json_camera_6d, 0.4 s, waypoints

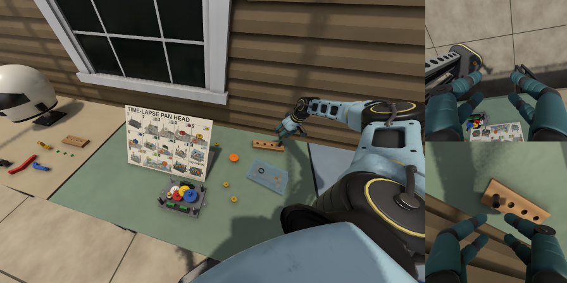R 370 -41 810, -8 48 87, -94 26 -23, 24, tips 19 -20 131, 19 20 131, -19 20 131, -19 -20 131. L -501 318 122, 0 67 75, -91 -32 28, 40, tips 19 28 131, 19 -28 131, -19 -28 131, -19 27 131. Base. Head -30 48. Camera 675, 0 -67 -74
{"right": {"position": [0.370, -0.041, 0.810], "rotation": [0.337, 0.837, -0.432, -0.938, 0.258, -0.232], "gripper": 0.024, "thumb": [0.019, -0.020, 0.131], "index": [0.019, 0.020, 0.131], "middle": [-0.019, 0.020, 0.131], "ring": [-0.019, -0.020, 0.131]}, "left": {"position": [-0.501, 0.318, 0.122], "rotation": [-0.423, 0.675, -0.604, -0.906, -0.317, 0.281], "gripper": 0.040, "thumb": [0.019, 0.028, 0.131], "index": [0.019, -0.028, 0.131], "middle": [-0.019, -0.028, 0.131], "ring": [-0.019, 0.027, 0.131]}, "base": [0.000, 0.000, 0.000], "head": [-0.524, 0.838]}

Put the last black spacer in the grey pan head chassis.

{"right": {"position": [0.371, -0.014, 0.838], "rotation": [0.336, 0.837, -0.431, -0.938, 0.257, -0.232], "gripper": 0.024, "thumb": [0.019, -0.020, 0.131], "index": [0.019, 0.020, 0.131], "middle": [-0.019, 0.020, 0.131], "ring": [-0.019, -0.020, 0.131]}, "left": {"position": [-0.501, 0.318, 0.123], "rotation": [-0.423, 0.676, -0.604, -0.906, -0.316, 0.282], "gripper": 0.040, "thumb": [0.019, 0.028, 0.131], "index": [0.019, -0.028, 0.131], "middle": [-0.019, -0.028, 0.131], "ring": [-0.019, 0.029, 0.131]}, "base": [0.000, 0.000, 0.000], "head": [-0.523, 0.838]}
